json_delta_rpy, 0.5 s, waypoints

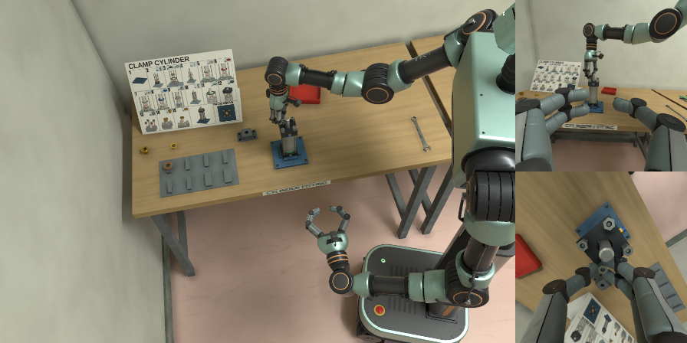R 624 -260 1042, 0 0 -100, 25 97 0, 4, tips 0 -12 146, 12 9 148, -12 9 148. L 422 95 1080, 37 -92 11, -93 -37 0, 29, tips 0 24 129, 12 -23 131, -12 -23 131. Base. Camera 371 761 2317, 19 -52 -84, -97 -21 -9

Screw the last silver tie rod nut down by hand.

{"right": {"position": {"x": -1.7, "y": -0.2, "z": -0.4}, "rotation": {"roll": -0.1, "pitch": -0.2, "yaw": -34.7}, "grip": 0.00, "thumb": {"thumb_x": 0.0, "thumb_y": 10.1, "thumb_z": -3.0}, "index": {"index_x": 0.0, "index_y": -5.0, "index_z": -2.4}, "middle": {"middle_x": 0.0, "middle_y": -7.1, "middle_z": -3.1}}, "left": {"position": {"x": 0.0, "y": -0.3, "z": 0.1}, "thumb": {"thumb_x": 0.0, "thumb_y": 0.1, "thumb_z": 0.0}, "index": {"index_x": 0.0, "index_y": 0.6, "index_z": 0.2}, "middle": {"middle_x": 0.0, "middle_y": 0.1, "middle_z": -0.4}}, "base": {"forward": 0.2, "left": 0.0, "turn_left": 0.0}}
